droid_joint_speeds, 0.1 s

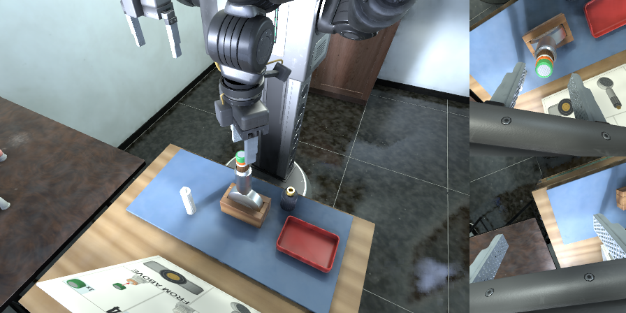R joints 128 20 -84 124 -84 40 -162, 370 -113 356, 0 0 -100, 0 100 0, 110. L joints 128 26 -116 117 -67 26 144, 465 186 257, 0 0 -100, 57 82 0, 56. Torso joints 690. Camera 761 380 623, -54 -39 -74, -55 83 -4

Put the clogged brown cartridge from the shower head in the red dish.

[0.00, 0.00, -0.01, -0.02, -0.01, 0.00, -0.02, 0.00, -0.20, -0.08, 0.00, 0.02, 0.07, -0.19, 0.10, 0.60, -0.001]
